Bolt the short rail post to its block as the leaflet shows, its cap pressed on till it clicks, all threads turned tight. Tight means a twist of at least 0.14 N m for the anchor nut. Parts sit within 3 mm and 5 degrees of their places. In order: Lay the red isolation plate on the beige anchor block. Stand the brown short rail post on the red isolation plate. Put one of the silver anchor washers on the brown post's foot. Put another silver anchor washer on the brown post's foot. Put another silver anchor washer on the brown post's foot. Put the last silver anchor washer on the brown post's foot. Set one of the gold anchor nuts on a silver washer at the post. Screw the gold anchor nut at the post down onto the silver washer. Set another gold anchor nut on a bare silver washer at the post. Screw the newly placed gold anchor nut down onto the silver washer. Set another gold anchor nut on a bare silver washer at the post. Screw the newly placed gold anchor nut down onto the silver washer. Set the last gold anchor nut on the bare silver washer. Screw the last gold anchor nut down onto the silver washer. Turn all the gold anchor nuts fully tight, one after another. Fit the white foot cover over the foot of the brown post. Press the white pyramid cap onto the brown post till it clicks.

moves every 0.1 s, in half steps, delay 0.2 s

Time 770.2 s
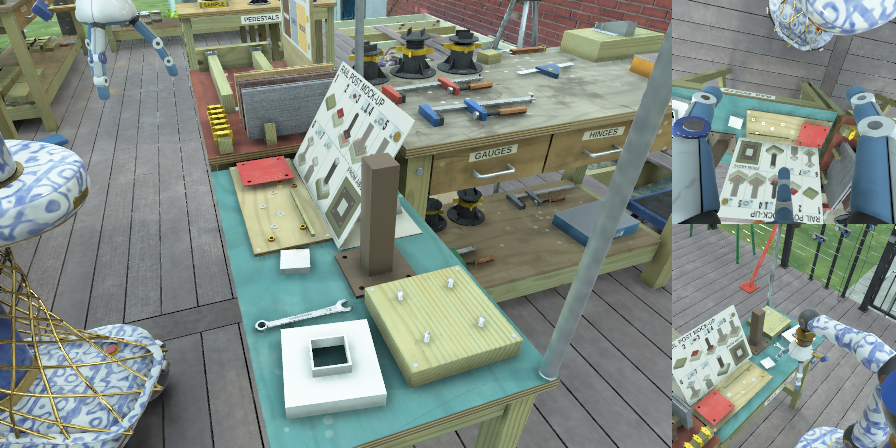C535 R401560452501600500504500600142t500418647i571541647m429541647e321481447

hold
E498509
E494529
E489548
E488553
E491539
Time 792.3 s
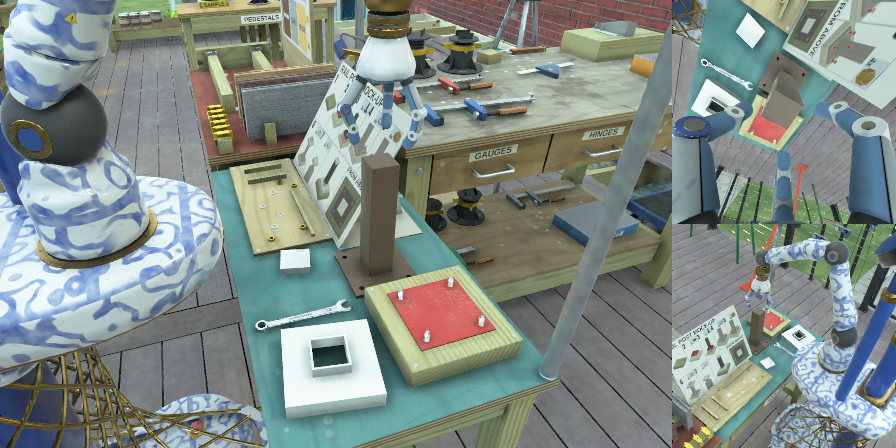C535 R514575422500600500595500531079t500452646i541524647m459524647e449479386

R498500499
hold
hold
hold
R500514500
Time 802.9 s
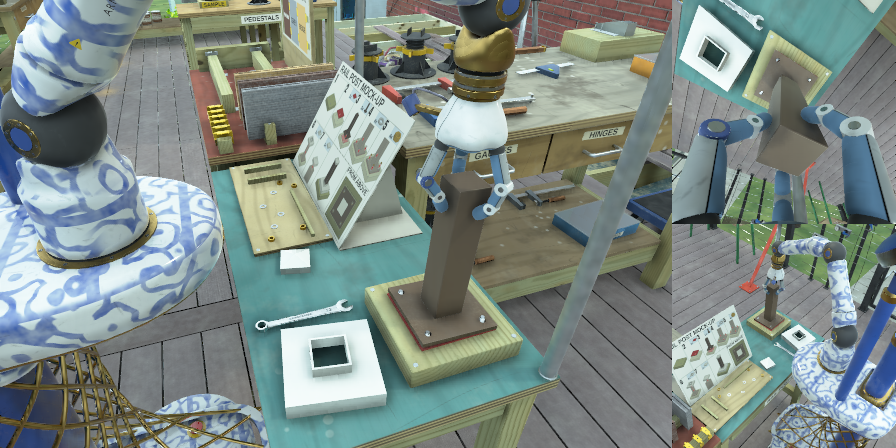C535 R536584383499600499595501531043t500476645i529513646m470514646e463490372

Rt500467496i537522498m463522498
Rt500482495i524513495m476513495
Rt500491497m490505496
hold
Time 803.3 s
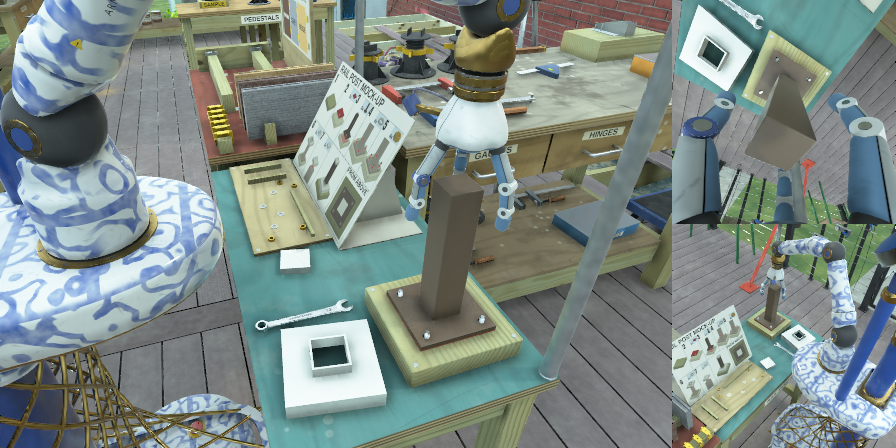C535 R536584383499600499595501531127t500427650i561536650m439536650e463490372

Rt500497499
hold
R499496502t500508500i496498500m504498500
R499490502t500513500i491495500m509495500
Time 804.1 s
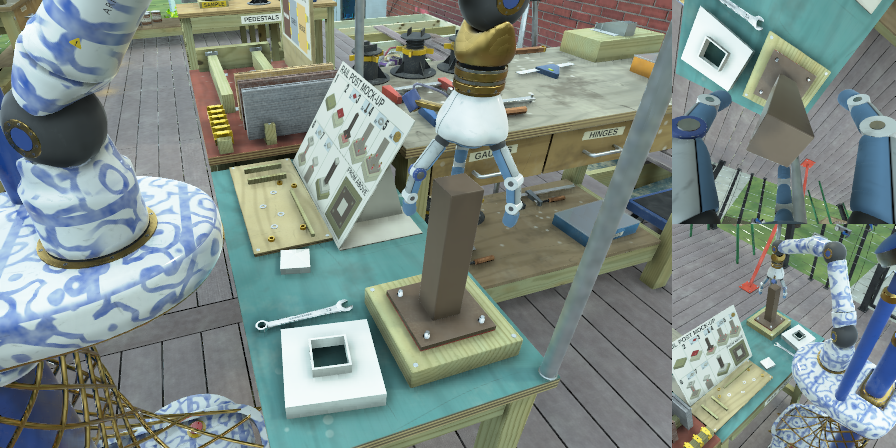C535 R536582383499600499595501531127t500429647i563536647m438536647e462489372

R482434511500510500500t500505500i490495500m510494500
R444458536500526500500t500506500i489494500m510494500
R415490558499540497500t500507500i489494500m510494500
R407512566499544497500t500508500i490494500m510494499
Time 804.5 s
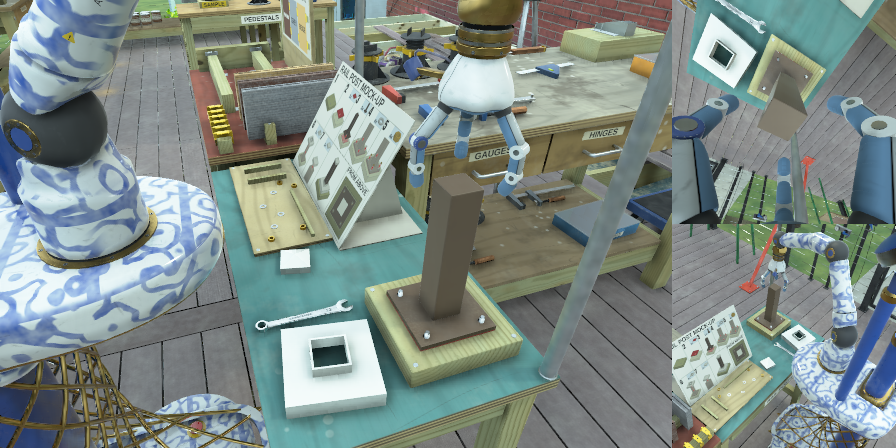C535 R535570384499600499596501528105t500437647i552530646m449529647e458486373

R413532566498542499500t500508500i490494496m510494495
R420548564499540502500t500508500i490494492m510494491
R428560565500538500500t500508500i489494488m511494488
R432564566502536501500t500510496i490494490m510494491
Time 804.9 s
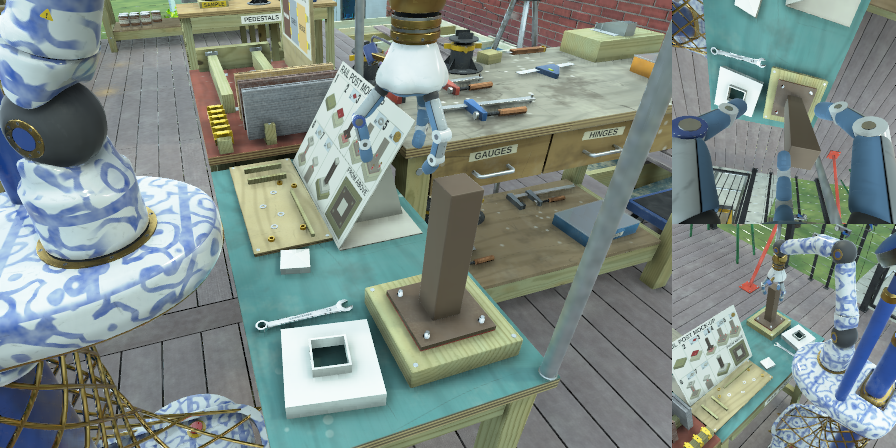C535 R517572397501600498600499499079t500447647i539523646m462522645e444477380

R434568567502536501500t500512492i491494494m510495495
R436568565502536501500t500512488i491495497m509495498
R436570565502534501500t500512490i491495499m505497499
R437568563502534501500t500509494i495497500m505497500
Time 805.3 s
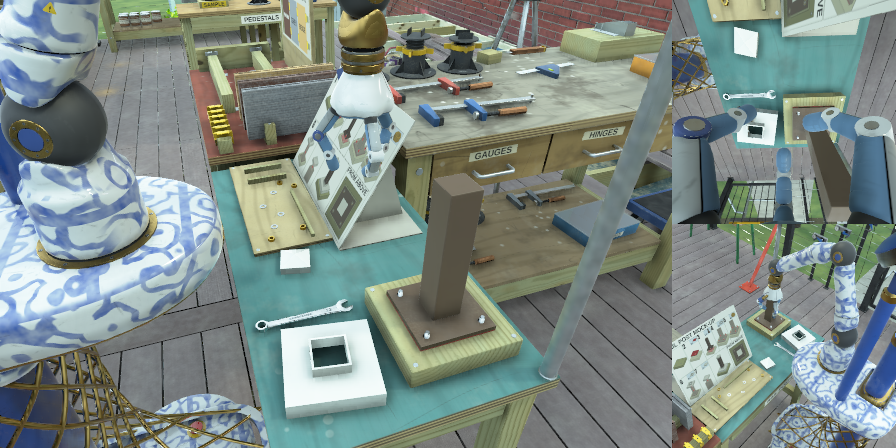C535 R503585411500600498596499472050t500459643i526515633m475514633e442476386

R437570563502534501500t500507498i496498500m504497500
R436570565503534499500t500505499i497498500m504498500e523518544
R436570565501534498500t500505500
R437570563500534500500t500505500
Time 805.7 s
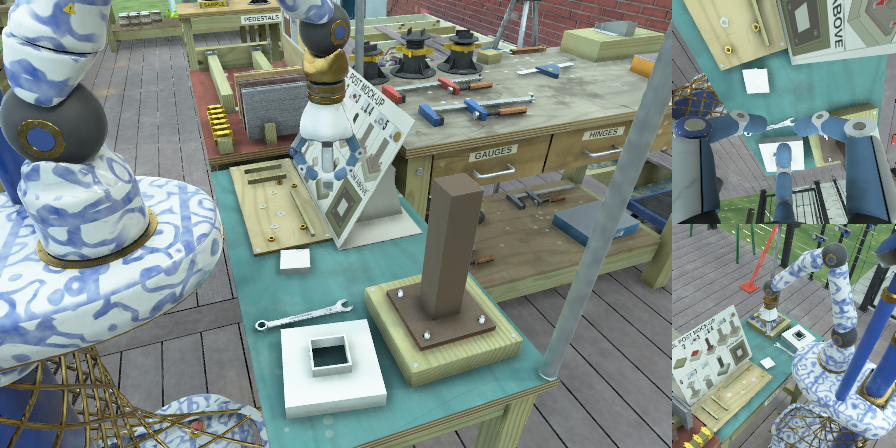C535 R489601425500600499586499449030t500472633i518510633m482510633e445478394

R439570564502534501500t500506500
R437570563502534501500t500501499i498499499m502499499
R437568563503534499500t500504497i493496496m507496496
R439566564503534499500t500501500i499500500m501499500
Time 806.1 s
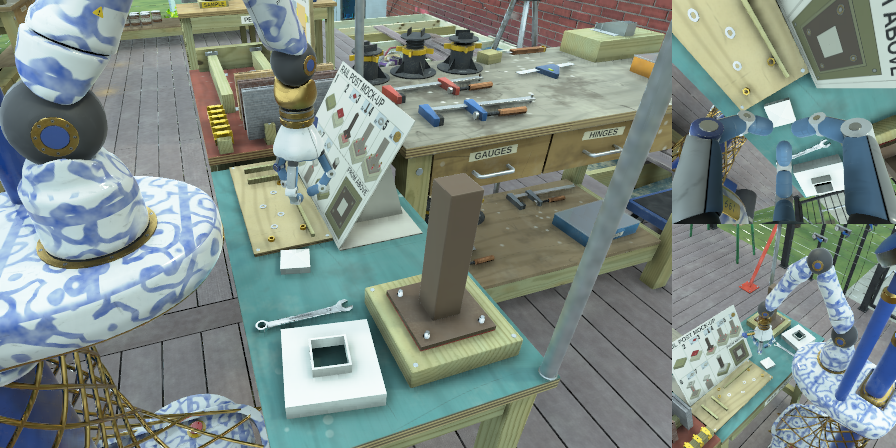C535 R476616439500600499571499430022t500479633i516509633m484509633e449483408

R445562558503530499500t500504499i496498498m504498498
R458554543500524500500t500501501i504502502m496502502
R472544529500516500500t500500501
R487534513
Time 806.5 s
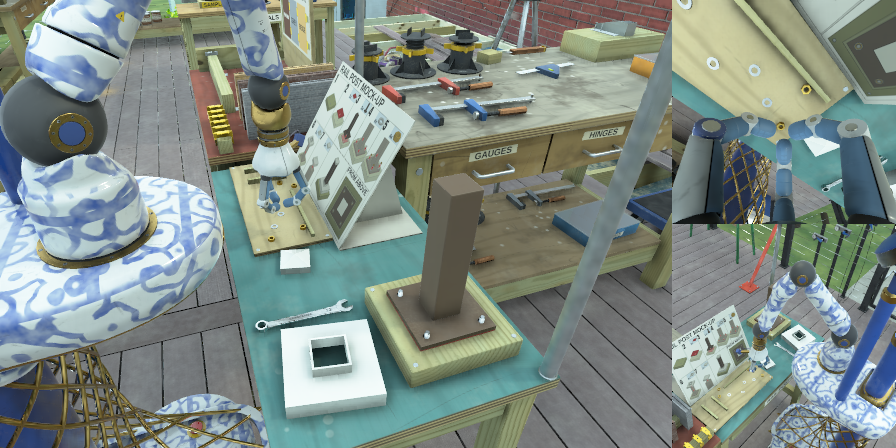C535 R462632454500600500550500414014t500483631i512507631m488507631e447494430

R496522501
hold
R500502500
hold
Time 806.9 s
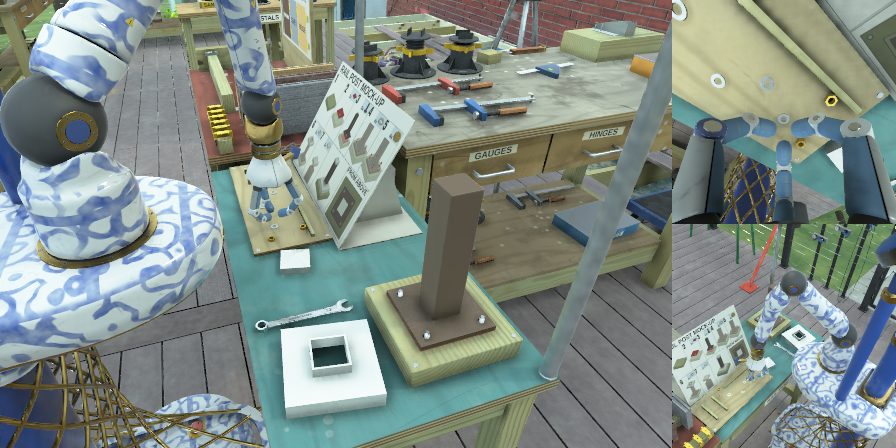C535 R460638456500600500546500411020t500482632i515509632m485509632e447498435

hold
R500498500
hold
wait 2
R500504500
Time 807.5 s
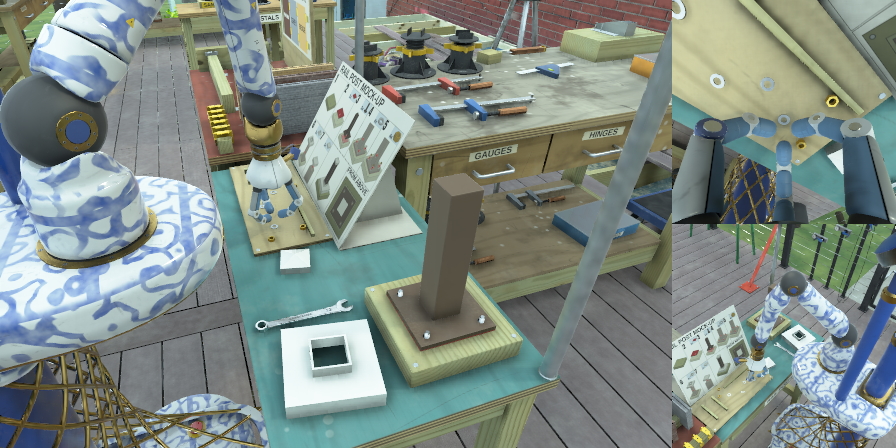C535 R460638457500600500546500411020t500482632i515509632m484509632e447498435

R500508500
R500512500
R501512498
R501512498
R500510500
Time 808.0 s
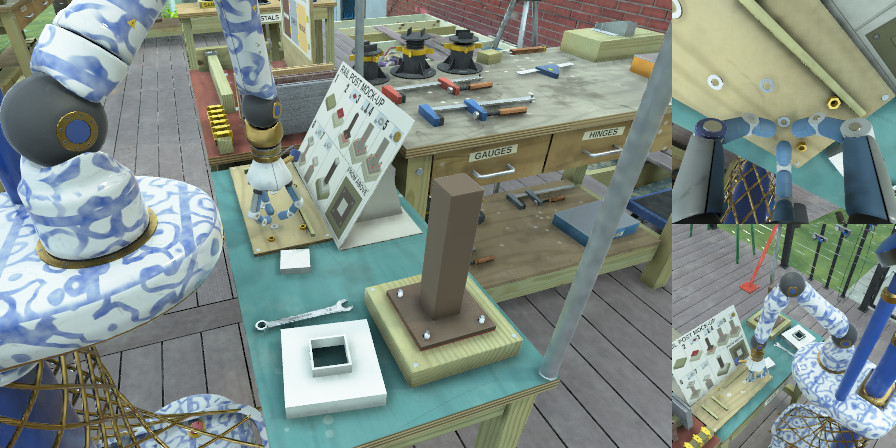C535 R460640457500600500546500411020t500482632i515509632m484509632e447499436

R500510500
R500512500
R500512500
R500510500
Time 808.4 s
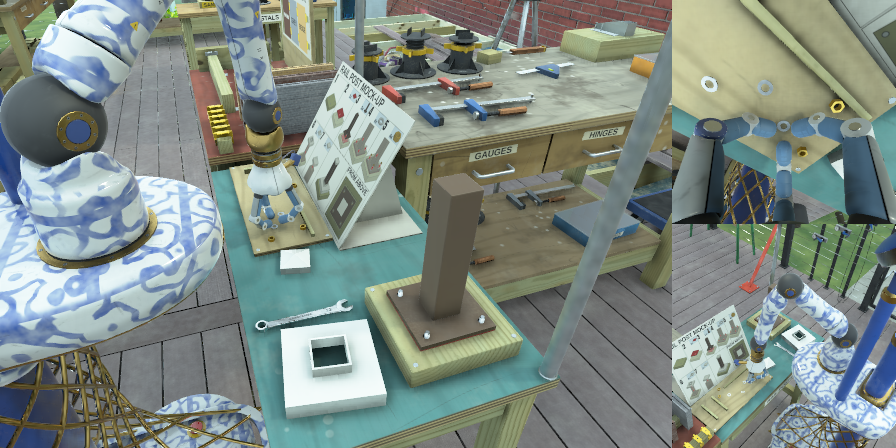C535 R460642456500600500546500411020t500482632i515509632m484509632e448501437

R500510500
R501512498
R501512498
R500500500
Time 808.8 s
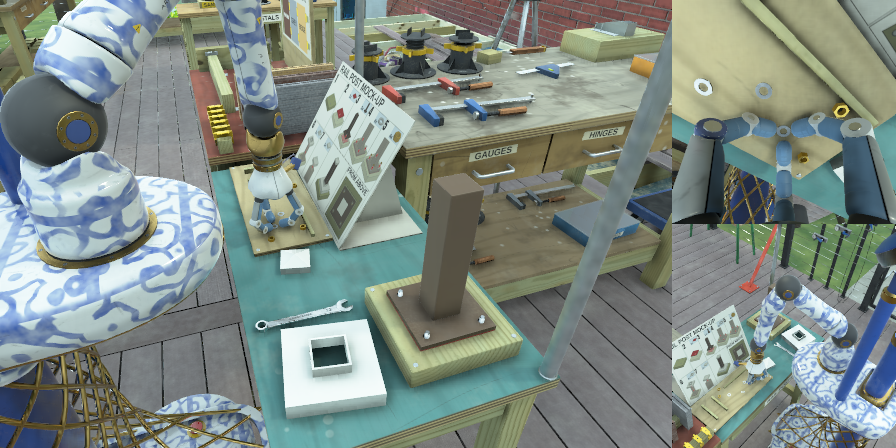C535 R460645457500600500546500411020t500482632i515509632m484509632e449503438

hold
R500500500i500501501
hold
hold
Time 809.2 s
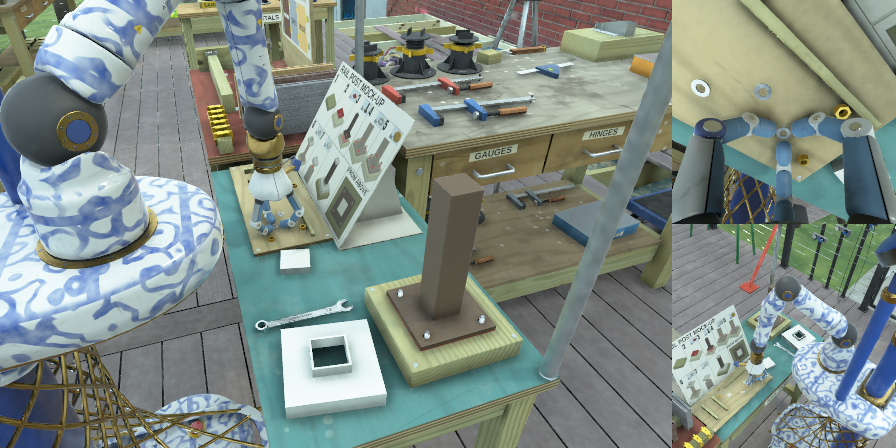C535 R460645457500600500546500411020t500482632i516509632m484509632e449504439

hold
Rt500501500m501500500
Rt500505500i496498500m504498500
hold
Rt500504500i496498500m504498500
Rt500504500i496498500m504498500
R500502500t500504500i496498500m504498500
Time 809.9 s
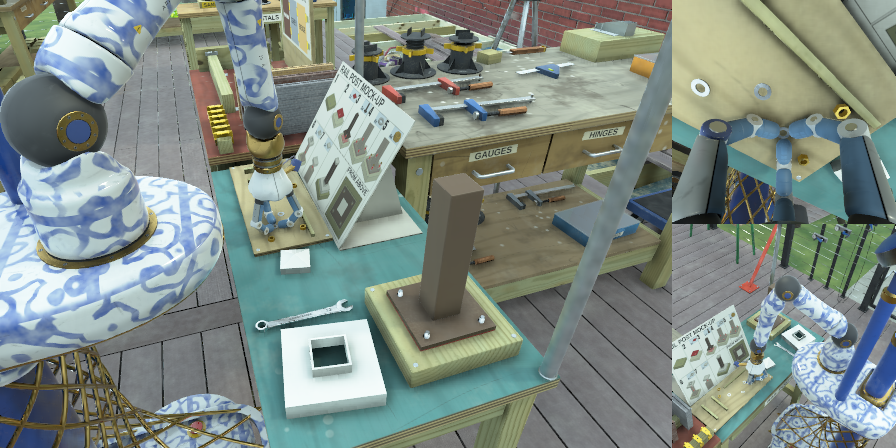C535 R460645456500600500546500411012t500486632i512507632m487507632e449504439

Rt500500499i499499499m501499499
R500502500t500502498i496498497m504498497
Rt500502497i495497496m505497496
hold
hold
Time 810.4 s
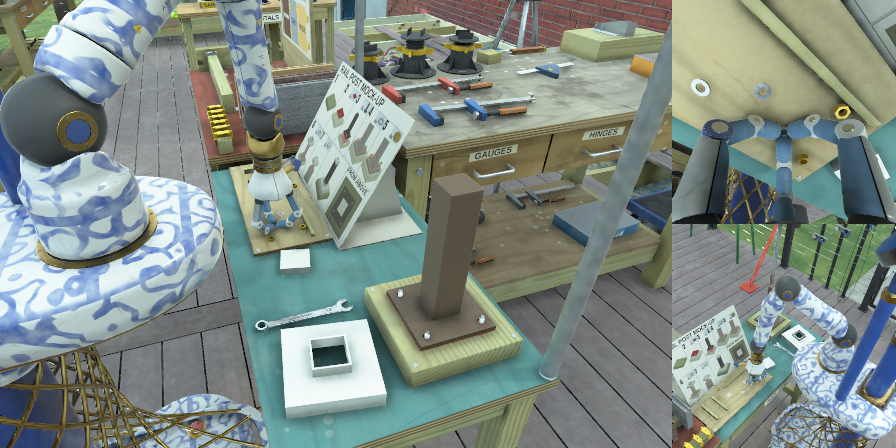C535 R460645456500600500546500411010t500487632i511506633m489507633e449504439

R500488500i496498497
R504476495
R527468477
R552464458501498503500
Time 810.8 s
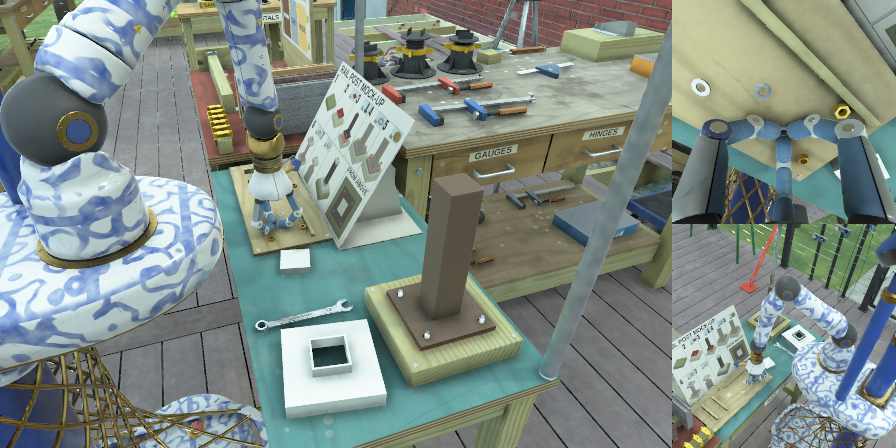C535 R460644457500600500546500411010t500487632i511506632m489506632e448503438

R571466444503496503500
R581468434503496503500
R583472433504496501500
R584474431
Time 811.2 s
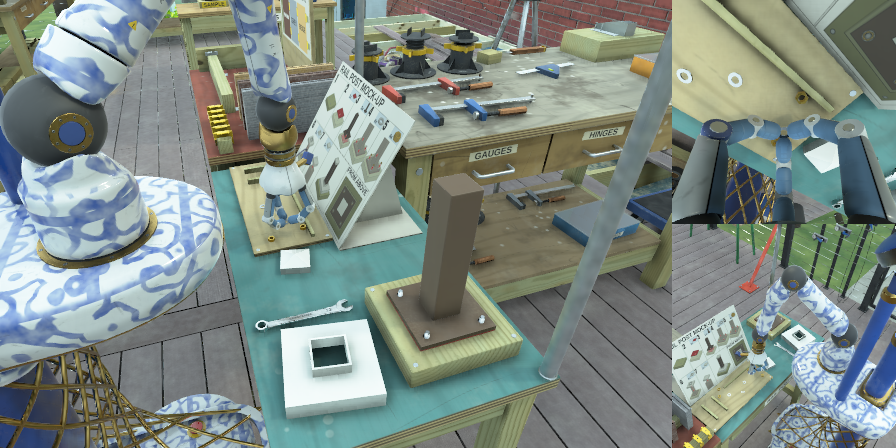C535 R469637449499600501547502412010t500487632i511506632m489506632e454498427

R586474432502496501500
R585476433503496503500
R589478435503496503500
R592480440e532512424
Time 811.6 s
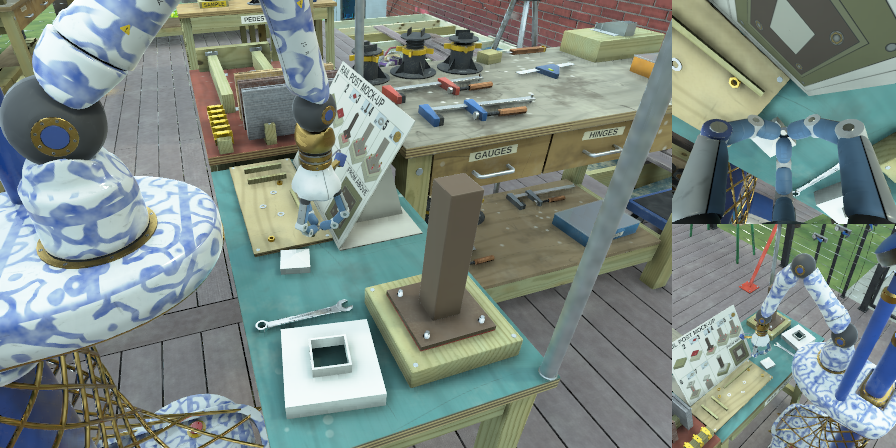C535 R487632434498600503550504413010t500487632i511506632m489506632e464495409

R597484450499496502500e533522439
R602488458499496504500
R607494470499496504500
R611496478499496504500
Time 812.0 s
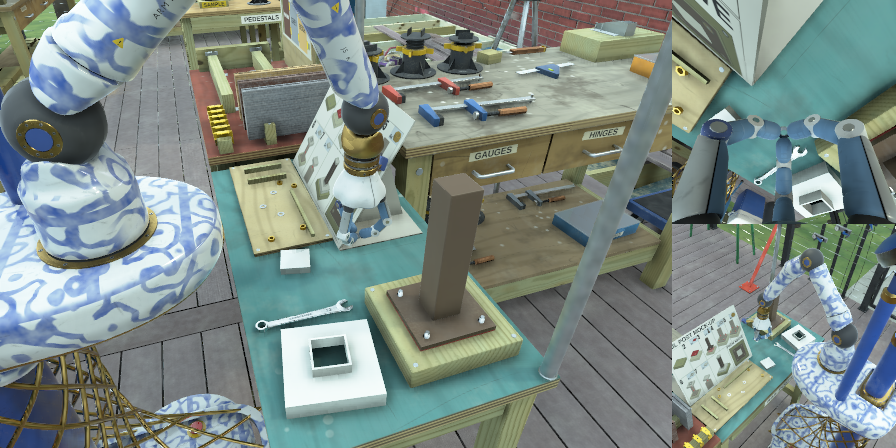C535 R509627420495600504552506415010t500487632i511506632m489506632e473499391

R609498481497496503500
R610498480497494503500
R609498475497494503500
R606498466497496503500
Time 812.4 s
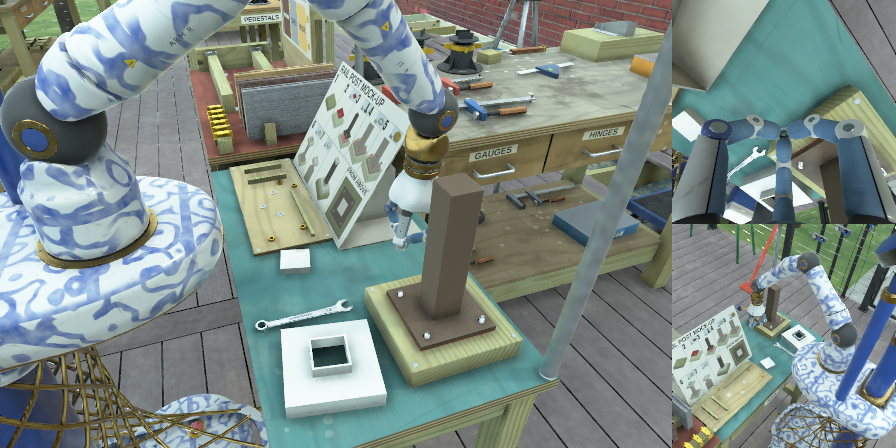C535 R529626415492600503554507416010t500487632i511506632m489506632e480508389

R590498444499498502500
R571498420499500502500
R549496403
R530496396500504500500
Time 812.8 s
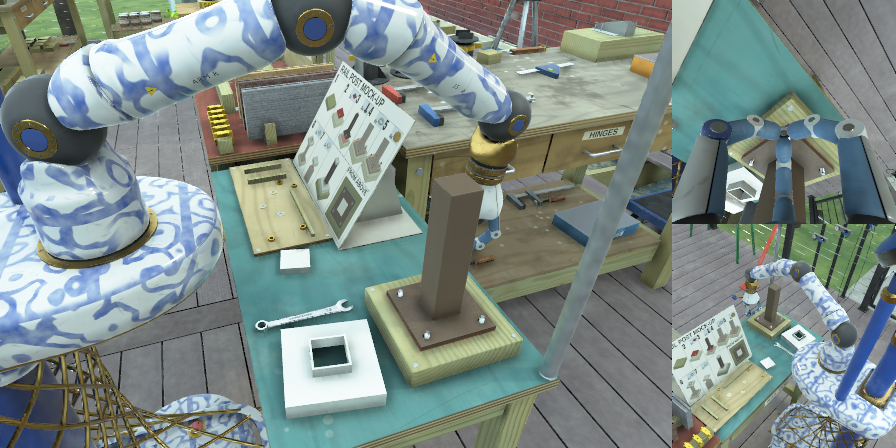C535 R550626407488599501557508418010t500487632i511506632m489506632e488526387

R507496395499508497500e499498441
R488498401499510497500
R480498426499508497500
R480498453
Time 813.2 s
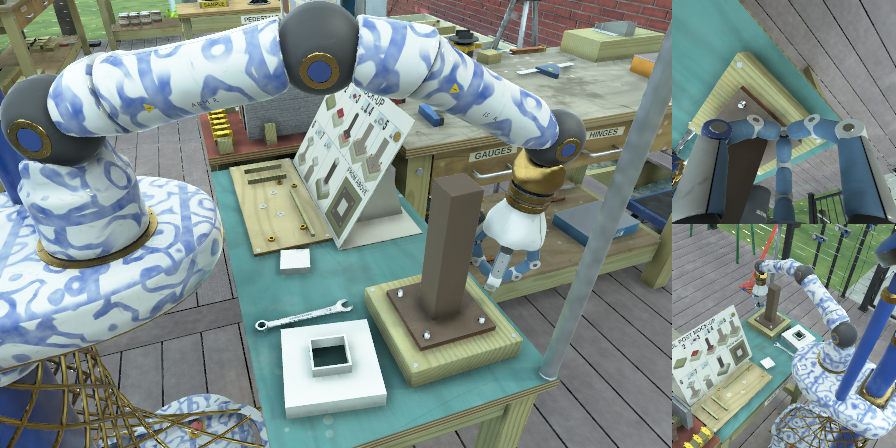C535 R556625383488599501553508416010t500487632i511506632m489506632e489530374

R482510479
R484518497500500500500
R491520503
R494512504
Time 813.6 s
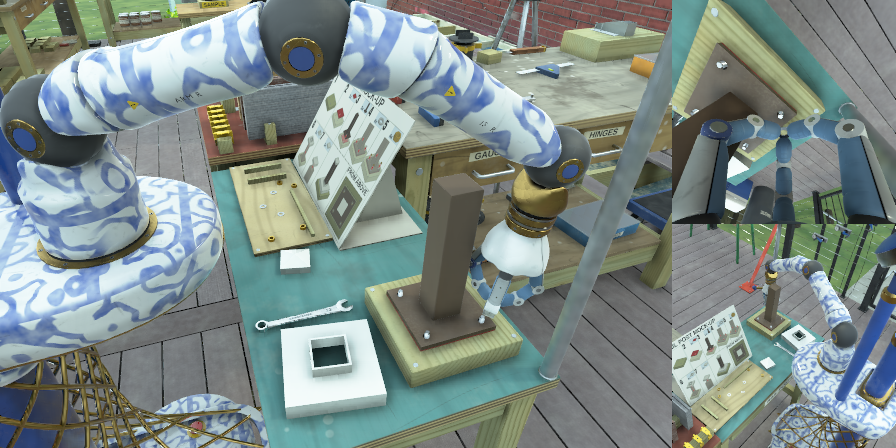C535 R552625374488599501551507414010t500487632i511506632m489506632e487526370

R497506503
hold
hold
hold
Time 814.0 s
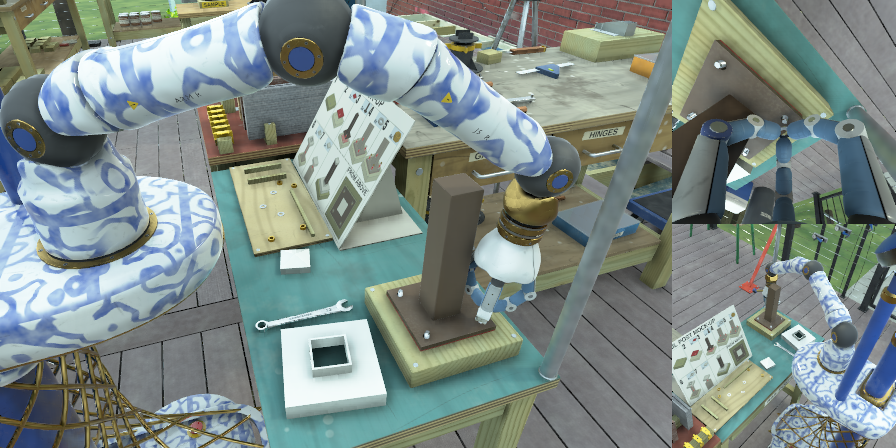C535 R551629375488599501551507414010t500487632i511506632m489506632e487527370

hold
R500502500
R500506500
R499510502t500502499
R499512502
R499512502
R500510500
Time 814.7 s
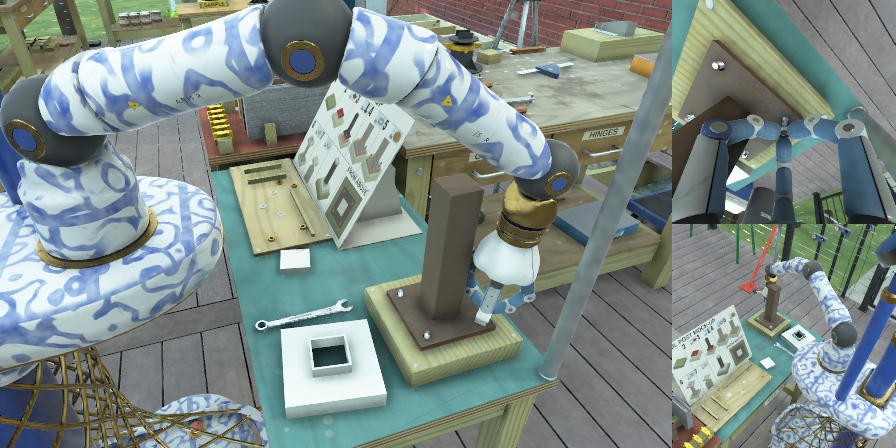C535 R551630375488599501551507414010t500487632i511506632m489506632e488527370

R500510500
R500512500
R500512500
R500512500
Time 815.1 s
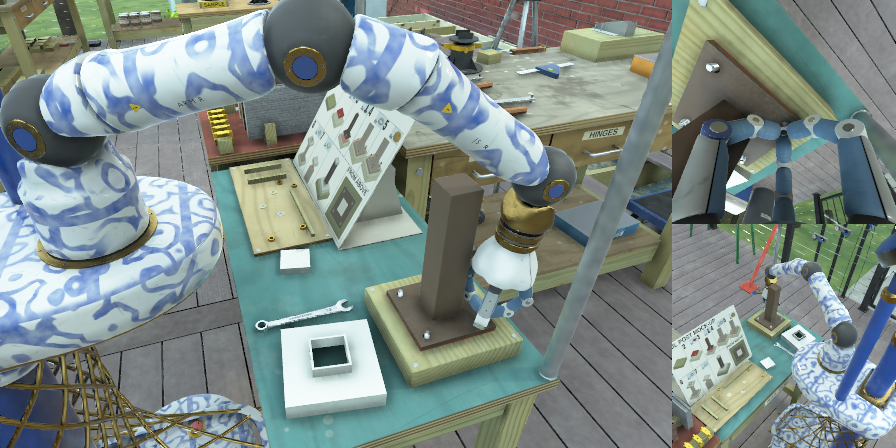C535 R551633375488599501551507414010t500487632i511506632m489506632e488529370

R500510500
R500510500
R500506500
R500498500
